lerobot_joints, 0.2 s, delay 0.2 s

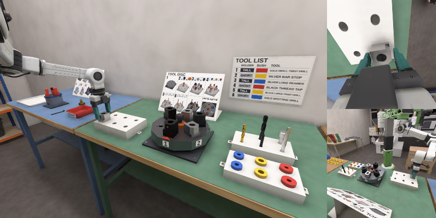R joints -37 76 106 89 -76 -74 74, 792 -92 85, 0 0 -100, -77 64 0, 67. Torso joints 553. Base. Camera -59 -325 415, 92 -13 -36, -16 -99 -4
{"j1.pos": -36.6, "j2.pos": 76.2, "j3.pos": 105.7, "j4.pos": 88.7, "j5.pos": -76.2, "j6.pos": -74.4, "j7.pos": 74.1, "grip.pos": 71, "t1.pos": 553.4, "forward.pos": 0.0, "left.pos": 0.0, "turn_left.pos": 0.0}

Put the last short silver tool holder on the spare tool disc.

{"j1.pos": -36.6, "j2.pos": 76.2, "j3.pos": 105.7, "j4.pos": 88.6, "j5.pos": -76.2, "j6.pos": -74.4, "j7.pos": 74.1, "grip.pos": 29, "t1.pos": 553.4, "forward.pos": 0.0, "left.pos": 0.0, "turn_left.pos": 0.0}
